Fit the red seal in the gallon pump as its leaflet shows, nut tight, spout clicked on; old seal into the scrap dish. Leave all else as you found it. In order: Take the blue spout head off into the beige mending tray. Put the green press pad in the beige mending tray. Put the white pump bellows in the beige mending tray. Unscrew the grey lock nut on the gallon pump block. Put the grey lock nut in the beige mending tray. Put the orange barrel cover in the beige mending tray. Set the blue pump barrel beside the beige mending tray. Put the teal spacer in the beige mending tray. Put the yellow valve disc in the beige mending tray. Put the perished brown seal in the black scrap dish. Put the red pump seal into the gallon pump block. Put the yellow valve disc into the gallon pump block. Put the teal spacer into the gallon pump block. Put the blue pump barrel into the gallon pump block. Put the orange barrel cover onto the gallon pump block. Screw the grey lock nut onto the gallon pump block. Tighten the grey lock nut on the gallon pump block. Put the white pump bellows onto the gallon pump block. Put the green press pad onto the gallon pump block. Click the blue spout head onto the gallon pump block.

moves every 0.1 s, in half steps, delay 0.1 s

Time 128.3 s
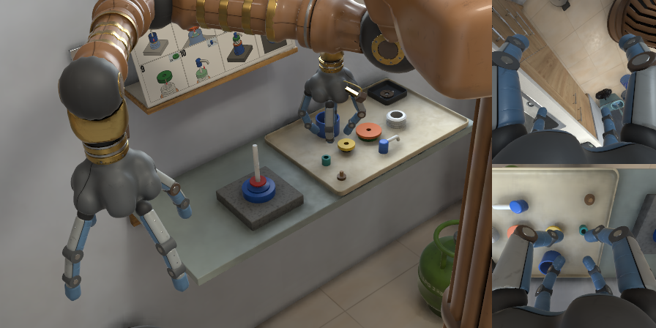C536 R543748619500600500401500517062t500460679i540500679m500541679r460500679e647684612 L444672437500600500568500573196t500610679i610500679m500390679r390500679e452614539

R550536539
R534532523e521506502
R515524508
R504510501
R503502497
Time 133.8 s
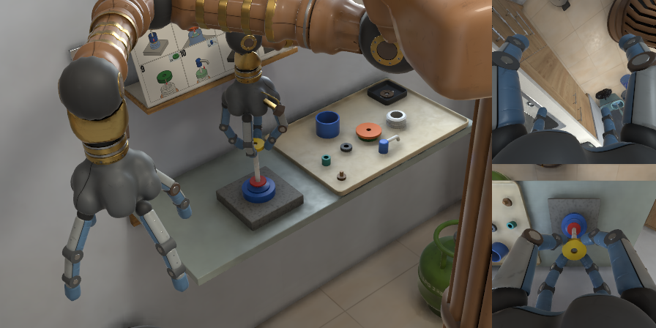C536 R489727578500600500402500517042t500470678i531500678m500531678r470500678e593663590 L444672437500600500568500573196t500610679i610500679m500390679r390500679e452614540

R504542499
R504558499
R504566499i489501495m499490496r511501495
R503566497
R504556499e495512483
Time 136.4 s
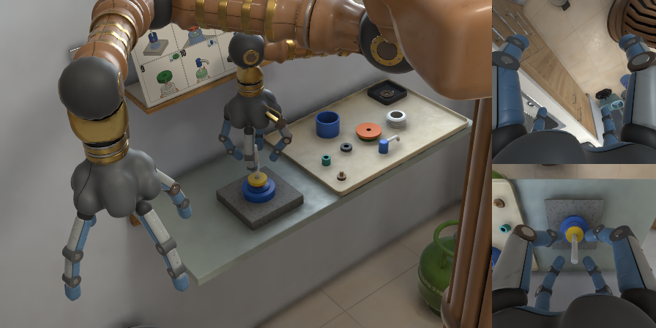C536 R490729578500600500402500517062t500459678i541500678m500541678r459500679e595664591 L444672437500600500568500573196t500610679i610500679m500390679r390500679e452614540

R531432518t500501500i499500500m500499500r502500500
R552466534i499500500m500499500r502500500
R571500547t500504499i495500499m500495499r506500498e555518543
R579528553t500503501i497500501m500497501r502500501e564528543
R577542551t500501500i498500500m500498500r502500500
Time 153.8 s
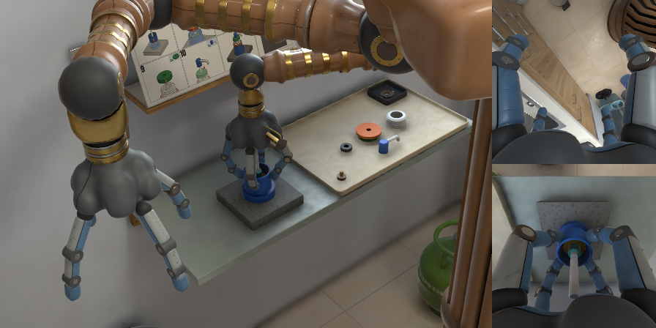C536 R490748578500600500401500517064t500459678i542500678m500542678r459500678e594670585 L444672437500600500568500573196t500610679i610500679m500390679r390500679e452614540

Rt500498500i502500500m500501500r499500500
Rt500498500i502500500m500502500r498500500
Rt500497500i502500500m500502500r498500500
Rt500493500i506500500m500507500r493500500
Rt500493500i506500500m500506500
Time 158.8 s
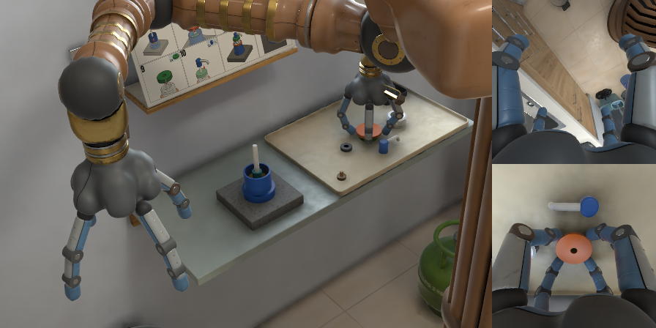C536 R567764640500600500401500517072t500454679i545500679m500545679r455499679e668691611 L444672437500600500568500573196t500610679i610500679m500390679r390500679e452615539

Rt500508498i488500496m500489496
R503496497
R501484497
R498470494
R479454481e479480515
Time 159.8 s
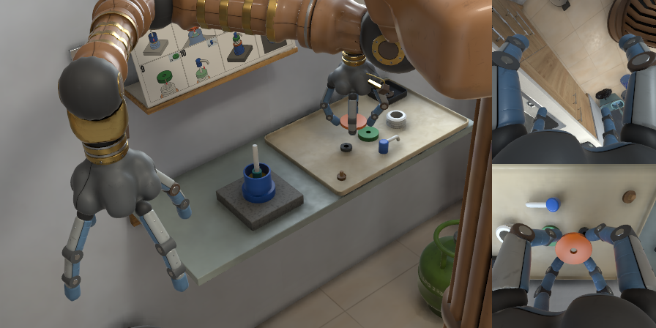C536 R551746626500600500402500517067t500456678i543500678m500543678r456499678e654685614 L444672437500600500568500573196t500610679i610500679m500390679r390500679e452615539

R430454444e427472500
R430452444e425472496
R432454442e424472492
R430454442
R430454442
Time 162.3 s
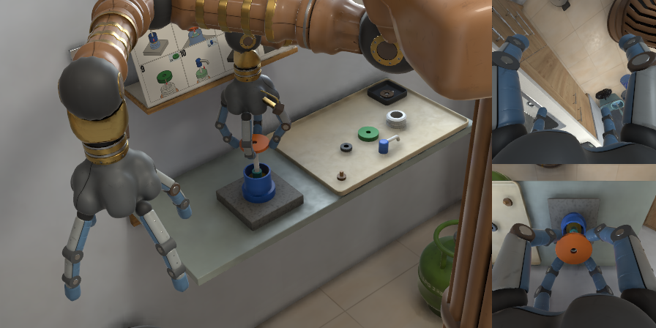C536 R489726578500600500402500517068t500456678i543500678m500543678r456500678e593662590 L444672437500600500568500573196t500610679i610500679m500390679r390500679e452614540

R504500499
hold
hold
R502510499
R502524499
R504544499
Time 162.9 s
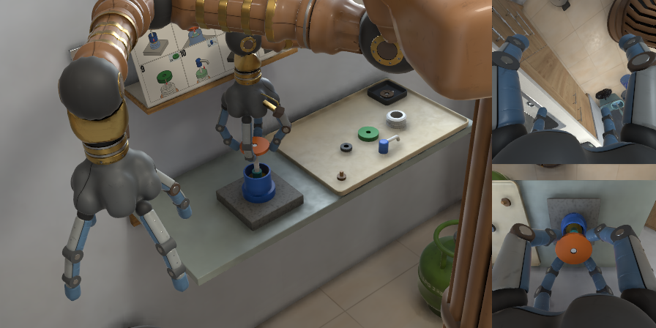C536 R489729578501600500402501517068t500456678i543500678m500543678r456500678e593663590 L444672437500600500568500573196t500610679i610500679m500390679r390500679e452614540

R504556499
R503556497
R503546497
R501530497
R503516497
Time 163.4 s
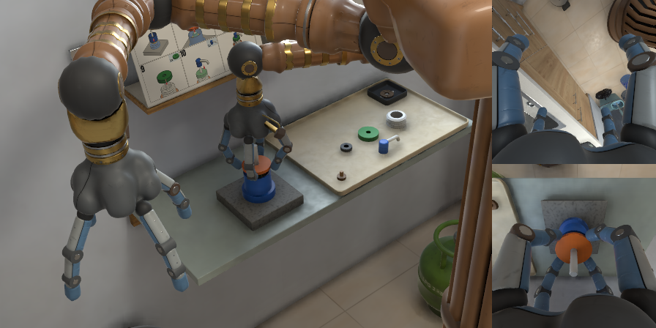C536 R489742578501600500401501517068t500456678i543500678m500543678r456500678e594669586 L444672437500600500568500573196t500610679i610500679m500390679r390500679e452614540

R503508497
R502504499t500505498i493501497m500492497r508501497
R502502499t500502499i498500499m500497499r503500499
Rt500499500i501500500m500501500r499500500
Rt500499500i501500500m500501500r499500500
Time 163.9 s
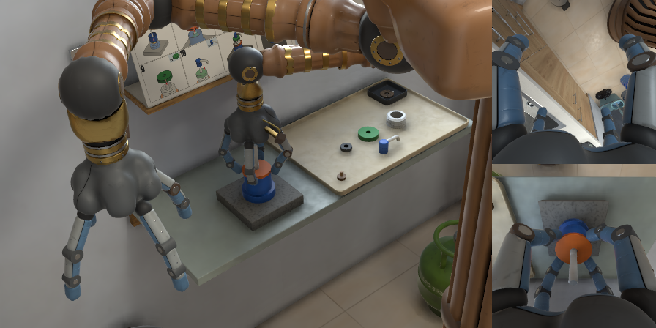C536 R489744578500600500401500517071t500455678i545500678m500545679r454500679e594670586 L444672437500600500568500573196t500610679i610500679m500390679r390500679e452614540

Rt500498500i502500500m500502500r498500500
Rt500497500i502500500m500502500r498500500
Rt500494500i506500500m500506500r494500500
Rt500494500i507500500m500507500r494500500
Rr495500500
R504496499
R504486499e492486502
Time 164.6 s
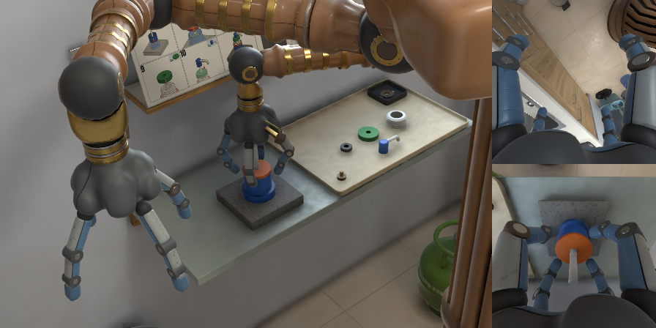C536 R489744578500600500401500517085t500448678i552500678m500552679r448500679e594670586 L444672437500600500568500573196t500610679i610500679m500390679r390500679e452614540

R503470497
R502442499
R504422499
R507416502
R514430506t500501500i498500500m500498500r502500500
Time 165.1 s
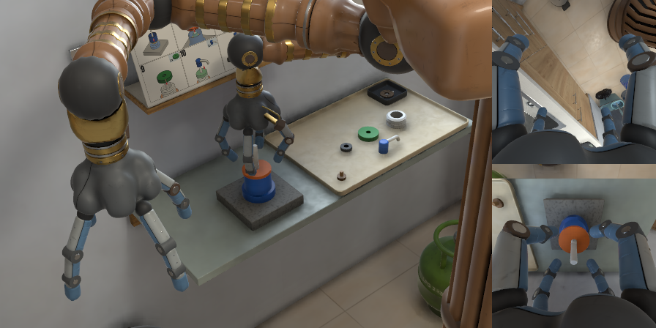C536 R490730578500600500402500517086t500448678i553500678m500553679r447500679e594664590 L444672437500600500568500573196t500610679i610500679m500390679r390500679e452614540

R531462520i497500500m500497499r503500499
R549494535t500504499i493500498m500492498r508500498e535506533
R564522549t500503501i497500501m500497501r503500501e552520538
R569536554t500500501i499500501m500500501r500500501e559532536
R573542553t500503499i495500499m500496499r505500499e562538531
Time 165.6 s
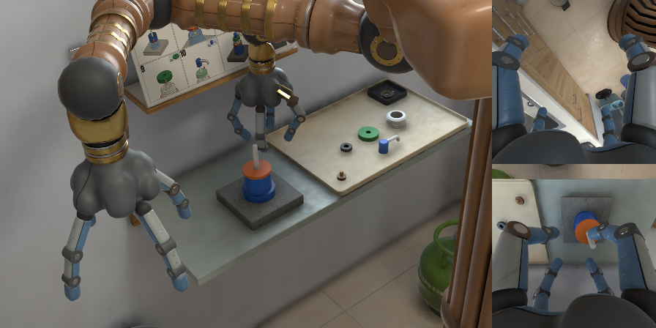C536 R501727587500600500402500517078t500451678i548500678m500548678r452500678e607668601 L444672437500600500568500573196t500610679i610500679m500390679r390500679e452614540

R573542553t500504500i497500500m500496500r504500500e563534528
R575542552i496500501r504500501e565532526
R575542552t500503501m500497501r503500501e565532521
R575542552t500504500i496500500m500496500r504500500e564530518
R575544552t500505500i494500500m500496500r505500500e564528516
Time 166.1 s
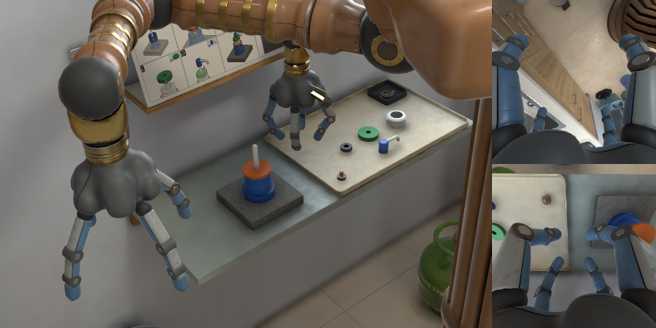C536 R521739603500600500401500517069t500455679i544500679m500544679r457500679e628679608 L444672437500600500568500573196t500610679i610500679m500390679r390500679e452614539

R573544553t500505500m500496500r505500500e562526512
R570542551t500504500i495500500m500496500r505500500e559524509
R570542549t500504500i496500500m500496500r505500500e559520507
R570540549t500504500i495500500m500496500r505500500e558520505
R565536547t500504500m500496500e551516503
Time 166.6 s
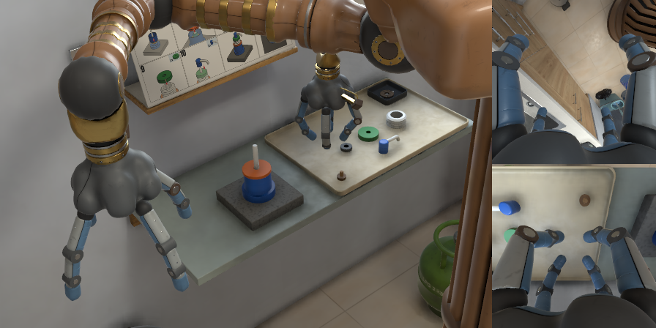C536 R540751618500600500401500517055t500463679i536500679m500538679r464500679e647686611 L444672437500600500568500573196t500610679i610500679m500390679r390500679e452615539

R554532540t500501500i498500499m500499500e540512502
R534528523t500504499i494500498m500494499r506500498
R515522508t500502500i499500500m500498500r501500500
R504512501t500502499i498500499m500498499r503500499
Rt500500501i502500501m500501501r498500501
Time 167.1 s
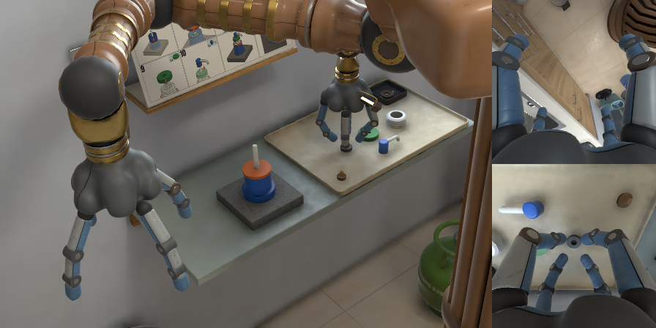C536 R550760625500600500401500517046t500467678i531500678m500533678r469500678e654689611 L444672437500600500568500573196t500610679i610500679m500390679r390500679e452615539

hold
R503498497
hold
R501504497
R501508497
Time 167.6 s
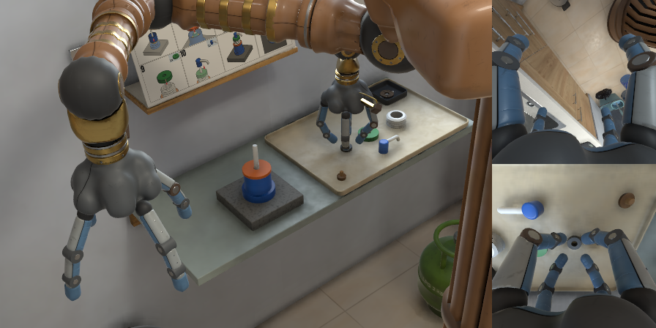C536 R550760625500600500402500517047t500467679i532500679m500534679r468500679e654689611 L444672437500600500568500573196t500610679i610500679m500390679r390500679e452615539

R503514497
R503518497
R503518497
R504514499t500503500i497500500m500497500r503500500
R502508499t500509500i492500500m500491500r508500500
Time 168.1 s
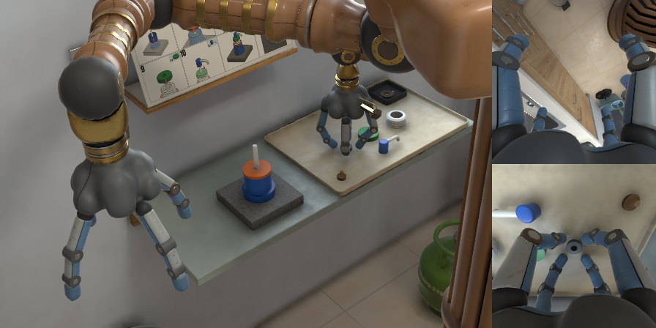C536 R550765625501600500401501517047t500467679i532500679m500533679r468500679e654691609 L444672437500600500568500573196t500610679i610500679m500390679r390500679e452615539

R502504499t500512500i488500500m500487500r512500500
Rt500505498i493500497m500493497r507500497
Rt500511494i483500492m500484492r517500492
Rt500517490i476500486m500476486r524500486
Rt500517492i476500487m500476487r525501487
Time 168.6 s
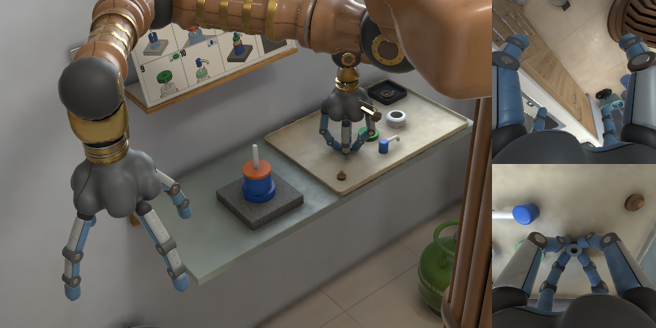C536 R550766625500600500401500517025t500478677i522500677m500523677r478499677e654691609 L444672437500600500568500573196t500610679i610500679m500390679r390500679e452615539

R501496497t500516492m500476487
R501488497500496500500r524501486
R499478496500490500500t500516491i476500487
R488470489500482500500
R474466479500476500500
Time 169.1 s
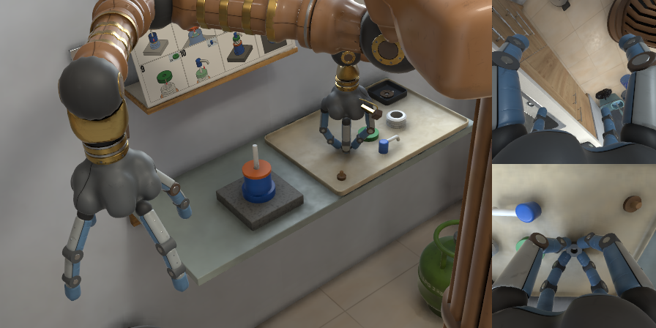C536 R550763624500600500401500512024t500479678i522500678m500522678r479500678e653689610 L444672437500600500568500573196t500610679i610500679m500390679r390500679e452615539

R464462471500470500500e462468514
R460460464500466500500e456464514
R457456463500464500500
R455456462500464500500
R455456464498466501500
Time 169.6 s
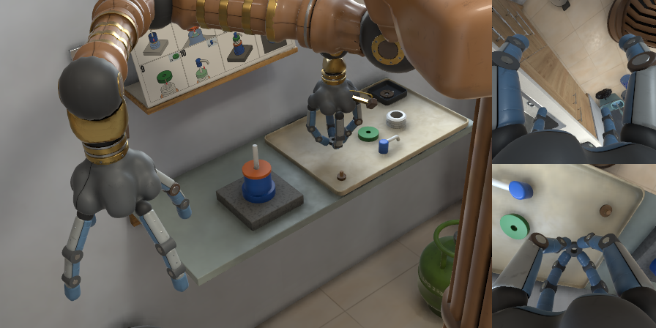C536 R538752616501600500402501481024t500479678i522500678m500522678r478500678e641681613 L444672437500600500568500573196t500610679i610500679m500390679r390500679e452615539

R455456464498466501500
R456456466501464502500
R457456463501464502500
R457456463500466500500
R457456463500466500500e444458496
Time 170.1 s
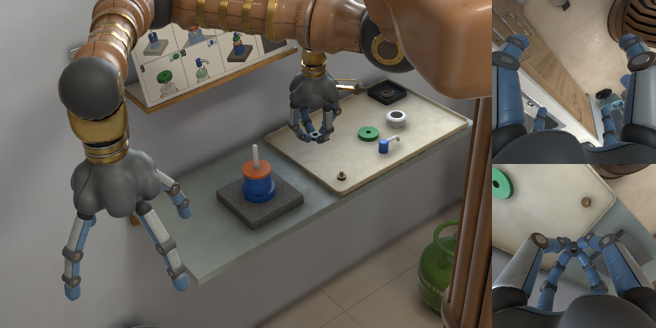C536 R525740606500600500414500449024t500479678i521500678m500522678r478500678e628672613 L444672437500600500568500573196t500610679i610500679m500390679r390500679e452615539

R457456463500466500500
R458456465498466501500i476499486m501476486
R457456463499464503500
R455456464501464502500
R455458462501466502500
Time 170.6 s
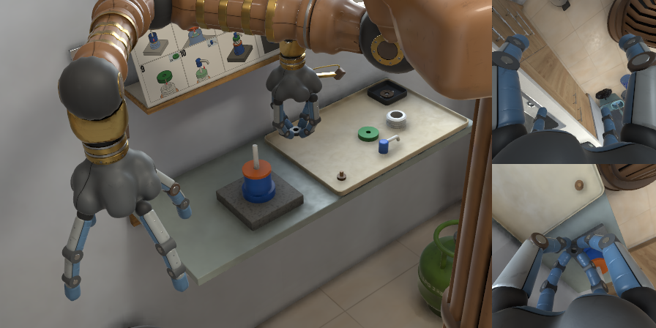C536 R512728596500600500437500423024t500479678i522500678m500522678r479500678e615662610 L444672437500600500568500573196t500610679i610500679m500390679r390500679e452614539

R455460462501466502500
R456466461500464500500
R455470462500464500500
R452478460501466502500e443466465
R451486459501466502500
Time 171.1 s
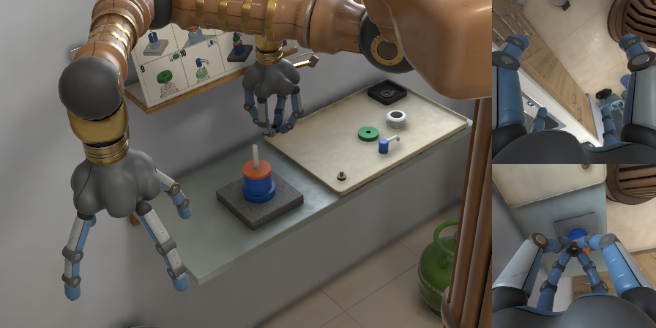C536 R499719585501600500466500406024t500479678i522500678m500522678r479500678e601653603 L444672437500600500568500573196t500610679i610500679m500390679r390500679e452614540

R457494463501470502500
R466500471501476502500
R482508483501482502500
R498514492501488502500
R503510497
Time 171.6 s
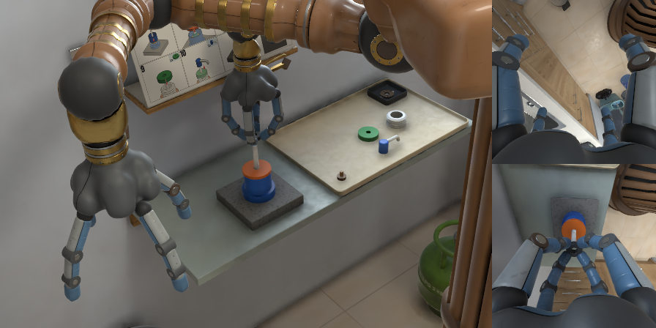C536 R489720578500600500490500401024t500479678i522500678m500522678r479500678e593651596 L444672437500600500568500573196t500610679i610500679m500390679r390500679e452614540

hold
hold
hold
hold
R502502499
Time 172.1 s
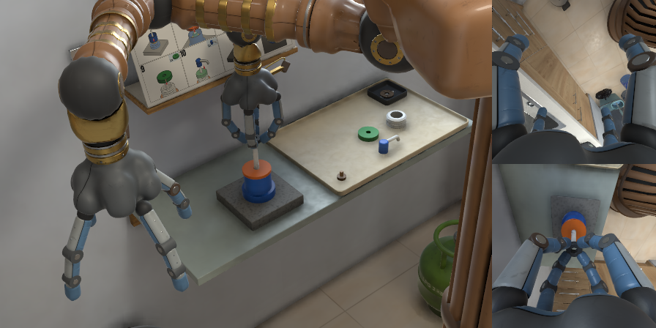C536 R489721578500600500491500400024t500479678i522500678m500522678r479500678e593651596 L444672437500600500568500573196t500610679i610500679m500390679r390500679e452614540

R503506501
R504510499
R504512499
R502508499
hold
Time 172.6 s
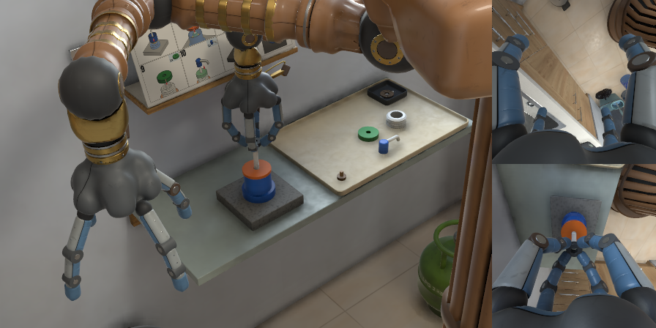C536 R489724578500600500491500400024t500479678i522500678m500522678r479500678e593652595 L444672437500600500568500573196t500610679i610500679m500390679r390500679e452614540

hold
hold
R504502499500496500500
R504508499500490500500
R504514499500484500500
R504518499500480500500
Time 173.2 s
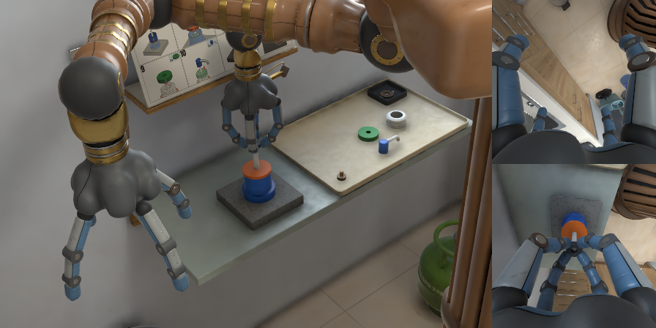C536 R489725578500600500496500400024t500479678i522500678m500522678r479500678e593653595 L444672437500600500568500573196t500610679i610500679m500390679r390500679e452614540

R504522499500478500500
R502522499500478500500i476499486r525500485
R501520497500478500500
R503520497501478502500e494500494
R504520499501478502500e494500494
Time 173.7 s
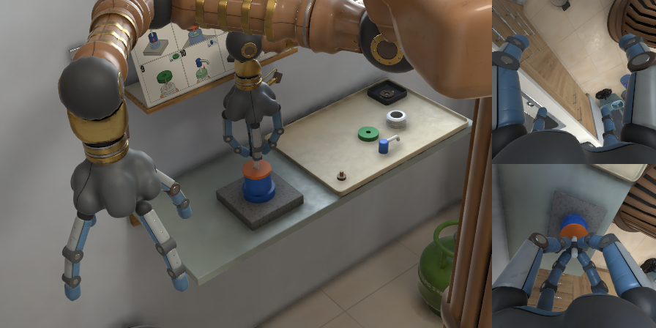C536 R489732578501600500518500402024t500479678i522500678m500522678r479500678e593655594 L444672437500600500568500573196t500610679i610500679m500390679r390500679e452614540

R503520501501478502500e493504492
R504518499500480500500
R504516499500484500500
R504514499500490500500
R504510499501494502500
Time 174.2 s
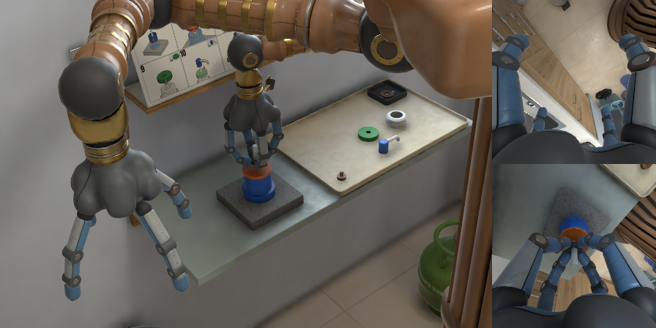C536 R489737578500600500535500406024t500479678i522500678m500522678r479500678e593656593 L444672437500600500568500573196t500610679i610500679m500390679r390500679e452614540

R504506499501478502500
R503502497500456500500
R502500499502448499500
R502500499500450500500
R502500499500468500500i477496486m504477487r525503485
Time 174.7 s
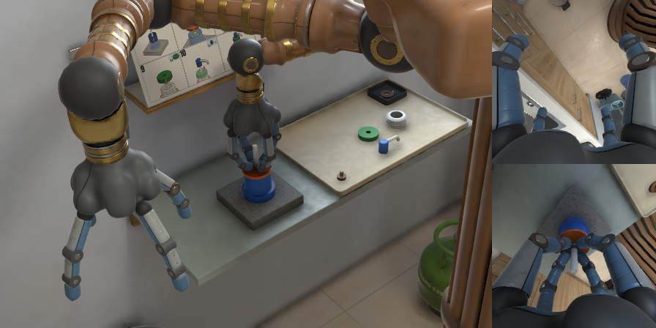C536 R489739578500600500564500423023t500479678i521503678m497522678r478497678e593656593 L444672437500600500568500573196t500610679i610500679m500390679r390500679e452614540

Ri477493486m506477487r525505485
Ri478491486m508477487r525506485
hold
R503500497500506500500i478490486m509477487r525508485
R503500497500538500500e494500494
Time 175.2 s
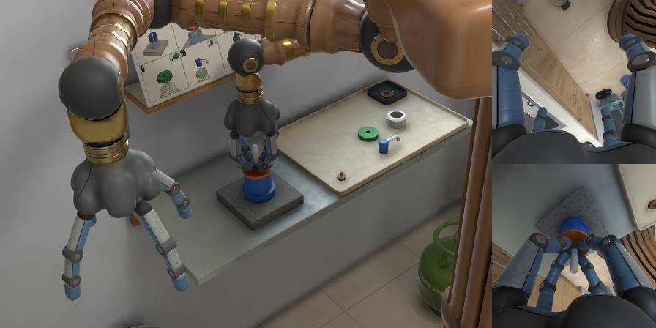C536 R489739578500600500570500428023t500479678i520504677m495522678r478496678e593656593 L444672437500600500568500573196t500610679i610500679m500390679r390500679e452614540

R501500497500574500500e493504492
R502500499500592500500e495510489
R504500499500594500500e496510489
R506500500500594500500t499516491i474498485m498477487r522501486
R506500498500596500500i474500485m496477487r522499487
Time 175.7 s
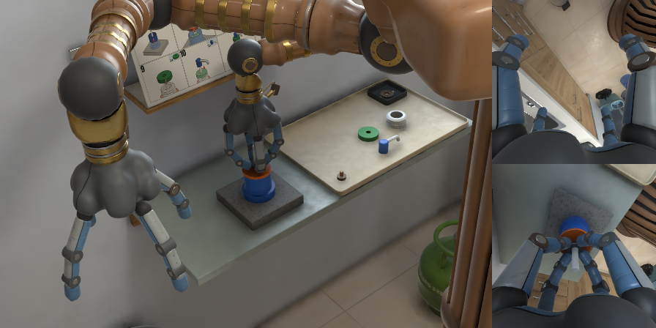C536 R489739578500600500503500400023t500479678i523496678m505522678r481503677e593659592 L444672437500600500568500573196t500610679i610500679m500390679r390500679e452614540

R506500498500596500500
R506500498500596500500e494510487
R505500496500596500500i473501484m496477487r522499486e494506487
R505500496500594500500e494510487
R503500497500594500500e494514487
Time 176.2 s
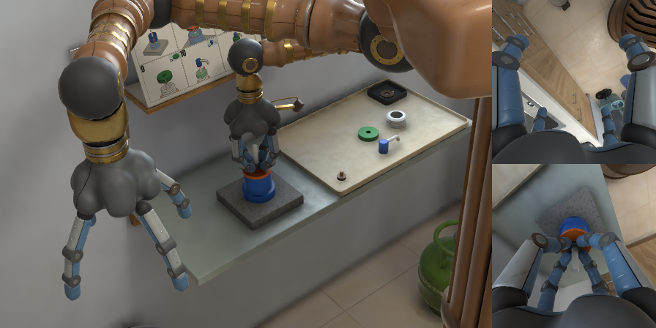C536 R489739578500600500422500437023t500479678i523498678m503522678r480501677e594662590 L444672437500600500569500573196t500610679i610500679m500390679r390500679e452614540

R503500497500594500500r523498486e493514485
R503500497500594500500i474501485e493512483
R501500497500594500500e493512483
R501500497500594500500e493514485
R501500497500594500500e493514485
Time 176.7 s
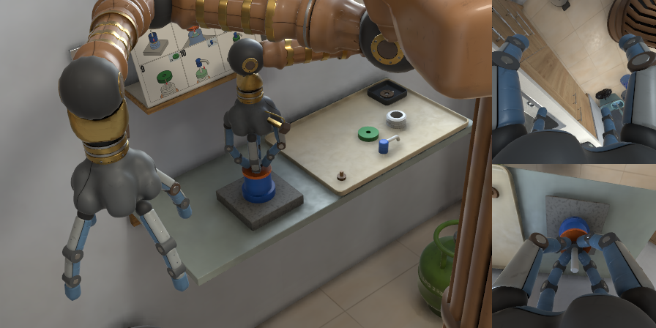C536 R490739578500600499401501514023t500479678i523498678m502522678r480500677e594665589 L444672437500600500569500573196t500610679i610500679m500390679r390500679e452614540

R501500497503594501500e495512483
R501500497503594501500e495512483
R501500497500594500500e492512482
R501500497500596500500i474502485m497478488e492514482
R499500498501598502500e494512481
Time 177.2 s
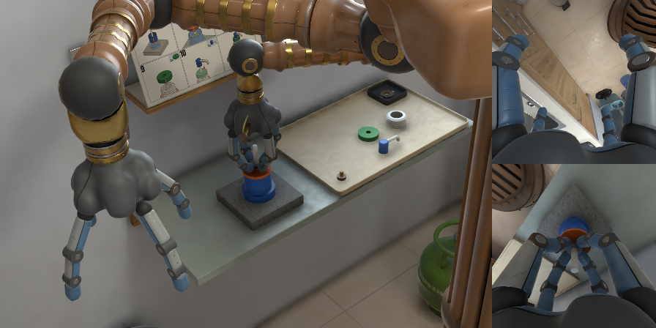C536 R490739578501600499459501591023t500479678i522499678m501522678r479500678e594671585 L444672437500600500568500573196t500610679i610500679m500390679r390500679e452615540

R502500499501598502500e494512481
R502500499502598499500e492512482
R502500499502598499500i475500485m500477487e492514482
R502500499500590500500t500512494i482500491m500484492r517500491e494512481
R502500499501556502500t500503499i495500498m500495498r505500498e493504485
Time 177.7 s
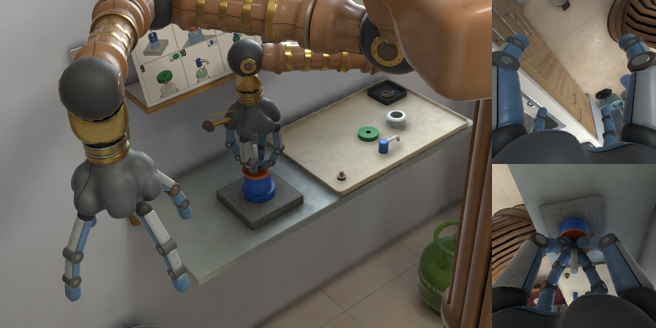C536 R490740578500600500542500591023t500479678i522500678m499522678r479499678e594675582 L444672437500600500568500573196t500610679i610500679m500390679r390500679e452615540

R502500499503522501500t500499500i501500500m500501500r499500500e493498492
R502500499502506499500t500499500i501500500
R502500499500492500500t500498499i502500499m500501499r499500499
R502500499500454500500t500498499i502500499m500502499r499500499
R504498499500416500500t500494500i507500500m501507500r494500500e495482512
